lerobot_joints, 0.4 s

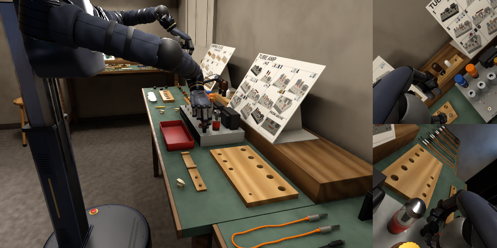R joints 74 1 -104 70 60 -110 154, 525 -52 90, 2 -10 -100, 16 -98 10, 14, tips 14 31 124, 24 61 126, 6 61 124, -10 40 61, -21 40 55. L joints 118 84 -111 129 69 -68 50, 460 331 316, 0 0 -100, -100 0 0, 31, tips 15 -24 124, 24 -69 125, 6 -70 125, -10 -40 66, -21 -39 59. Torso joints 790. Base. Camera 402 -915 450, 5 92 -38, 100 -6 0
{"right_j1.pos": 73.9, "right_j2.pos": 0.6, "right_j3.pos": -103.7, "right_j4.pos": 69.9, "right_j5.pos": 60.5, "right_j6.pos": -110.3, "right_j7.pos": 153.5, "right_grip.pos": 15, "right_thumb_x.pos": 13.7, "right_thumb_y.pos": 31.5, "right_thumb_z.pos": 124.3, "right_index_x.pos": 23.7, "right_index_y.pos": 60.6, "right_index_z.pos": 125.7, "right_middle_x.pos": 5.7, "right_middle_y.pos": 61.0, "right_middle_z.pos": 124.4, "right_ring_x.pos": -9.5, "right_ring_y.pos": 39.9, "right_ring_z.pos": 60.8, "right_little_x.pos": -21.0, "right_little_y.pos": 40.3, "right_little_z.pos": 54.6, "left_j1.pos": 118.4, "left_j2.pos": 83.6, "left_j3.pos": -111.3, "left_j4.pos": 129.1, "left_j5.pos": 69.3, "left_j6.pos": -67.9, "left_j7.pos": 50.1, "left_grip.pos": 32, "left_thumb_x.pos": 14.8, "left_thumb_y.pos": -23.9, "left_thumb_z.pos": 124.4, "left_index_x.pos": 23.9, "left_index_y.pos": -69.3, "left_index_z.pos": 125.2, "left_middle_x.pos": 6.3, "left_middle_y.pos": -69.7, "left_middle_z.pos": 125.2, "left_ring_x.pos": -9.8, "left_ring_y.pos": -39.9, "left_ring_z.pos": 65.9, "left_little_x.pos": -21.3, "left_little_y.pos": -39.0, "left_little_z.pos": 59.3, "t1.pos": 789.9, "forward.pos": 0.0, "left.pos": 0.0, "turn_left.pos": 0.0}

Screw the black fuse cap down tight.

{"right_j1.pos": 70.9, "right_j2.pos": -3.8, "right_j3.pos": -97.2, "right_j4.pos": 55.3, "right_j5.pos": 65.3, "right_j6.pos": -115.9, "right_j7.pos": 162.7, "right_grip.pos": 16, "right_thumb_x.pos": 13.9, "right_thumb_y.pos": 29.9, "right_thumb_z.pos": 124.3, "right_index_x.pos": 24.0, "right_index_y.pos": 62.2, "right_index_z.pos": 125.8, "right_middle_x.pos": 5.6, "right_middle_y.pos": 62.8, "right_middle_z.pos": 124.4, "right_ring_x.pos": -9.5, "right_ring_y.pos": 39.9, "right_ring_z.pos": 61.4, "right_little_x.pos": -20.5, "right_little_y.pos": 40.4, "right_little_z.pos": 54.6, "left_j1.pos": 118.4, "left_j2.pos": 83.6, "left_j3.pos": -111.3, "left_j4.pos": 129.2, "left_j5.pos": 69.3, "left_j6.pos": -67.9, "left_j7.pos": 50.2, "left_grip.pos": 32, "left_thumb_x.pos": 14.7, "left_thumb_y.pos": -24.1, "left_thumb_z.pos": 124.3, "left_index_x.pos": 23.9, "left_index_y.pos": -69.3, "left_index_z.pos": 125.2, "left_middle_x.pos": 6.0, "left_middle_y.pos": -70.3, "left_middle_z.pos": 125.0, "left_ring_x.pos": -9.8, "left_ring_y.pos": -39.8, "left_ring_z.pos": 65.8, "left_little_x.pos": -21.1, "left_little_y.pos": -39.0, "left_little_z.pos": 59.4, "t1.pos": 790.0, "forward.pos": 0.0, "left.pos": 0.0, "turn_left.pos": 0.0}
